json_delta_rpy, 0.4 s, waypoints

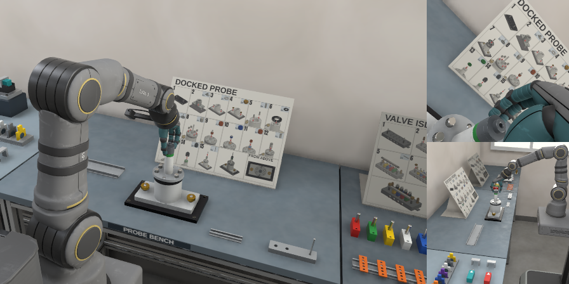R 487 -35 1041, -2 0 -100, 100 -8 -2, 33, tips 13 17 104, 20 63 106, 6 62 106. Base. Camera -407 -352 1592, 86 19 -48, 26 -96 9

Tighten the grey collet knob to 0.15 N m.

{"arm": {"position": {"x": 2.3, "y": -0.3, "z": 0.5}, "rotation": {"roll": -0.1, "pitch": -0.6, "yaw": 49.0}, "thumb": {"thumb_x": -0.2, "thumb_y": -0.2, "thumb_z": 0.0}, "middle": {"middle_x": 0.0, "middle_y": -0.3, "middle_z": -0.1}}, "base": {"forward": -0.2, "left": -0.1, "turn_left": 0.0}}
